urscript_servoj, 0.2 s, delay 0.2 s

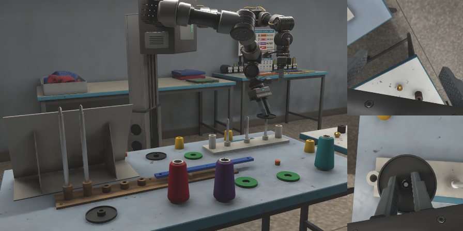R joints 82 -13 -126 77 -71 -23 37, 529 -26 147, 39 -23 -89, -51 -86 0, 20. L joints 91 30 -102 84 -78 2 144, 573 263 273, 0 0 -100, 0 100 0, 110. Torso joints 885. Camera 649 -1589 485, -34 91 -22, 94 35 -2
servoj([1.4287, -0.2297, -2.1978, 1.3444, -1.2334, -0.3954, 0.6384]) # right
rq_move(209) # right
servoj([1.5806, 0.5320, -1.7881, 1.4717, -1.3609, 0.0297, 2.5130]) # left
rq_move(0) # left
set_torso([0.885])

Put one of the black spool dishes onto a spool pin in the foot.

servoj([1.4066, -0.2321, -2.2109, 1.3176, -1.2148, -0.4050, 0.6209]) # right
rq_move(224) # right
